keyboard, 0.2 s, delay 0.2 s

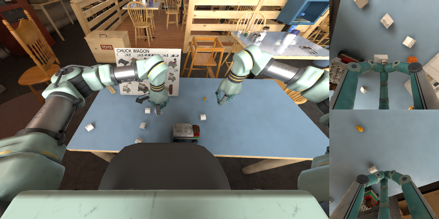R 301 440 394, 0 100 0, 53 0 -85, 0, tips 0 -6 146, 5 3 146, -5 3 146. L -30 452 360, 0 100 3, -86 -2 50, 4, tips 0 9 132, 9 -5 132, -8 -5 133. Base. Head 0 52. Camera 1288, 0 79 62, 100 0 0

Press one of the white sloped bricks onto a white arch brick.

R> z35 L> d29 f1 s21 e7 x4
